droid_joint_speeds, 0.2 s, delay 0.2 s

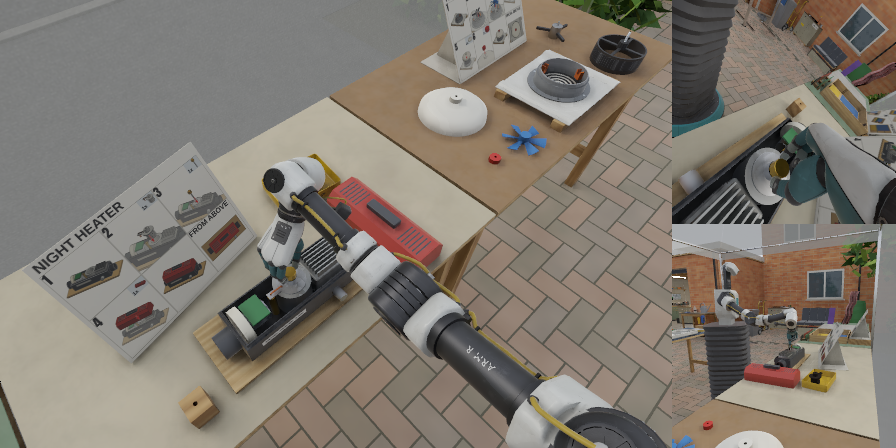R joints 55 32 48 58 -111 -94, 526 -422 137, 0 1 -100, 10 99 1, 13, tips 16 27 125, 15 67 126, 6 43 74, -10 40 66, -21 39 60. Torso joints 358. Base. Camera 239 -42 931, 25 -54 -80, -92 -40 -1

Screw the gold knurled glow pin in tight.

[-0.69, 0.28, 1.04, 0.54, 0.54, 1.29, 1.00, 0.007, 0.076, -0.025, 0.010, -0.070, -0.024, 0.000, -0.001, -0.016, 0.000, 0.000, -0.015, 0.004, 0.000, -0.015, 0.000, 0.000, 0.000, 0.00]
